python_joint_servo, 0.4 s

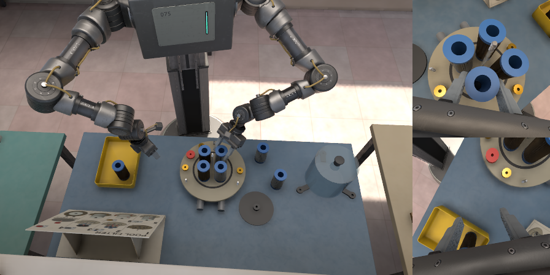R joints 92 33 -119 114 -56 0 -137, 426 -196 202, -12 17 -98, 83 56 0, 68. L joints 60 37 -96 115 -35 -37 -94, 450 87 146, 32 -47 -82, -83 -56 0, 51. Torso joints 883. Base. Camera 1050 -32 1319, -50 5 -86, 13 99 -2
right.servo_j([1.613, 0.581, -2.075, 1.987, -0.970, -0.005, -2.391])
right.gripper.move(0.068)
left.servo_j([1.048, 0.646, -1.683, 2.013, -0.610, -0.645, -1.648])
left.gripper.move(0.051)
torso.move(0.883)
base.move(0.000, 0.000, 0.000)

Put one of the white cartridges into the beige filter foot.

right.servo_j([1.612, 0.583, -2.074, 1.987, -0.969, -0.004, -2.391])
left.servo_j([1.039, 0.645, -1.684, 2.004, -0.597, -0.645, -1.663])
left.gripper.move(0.042)
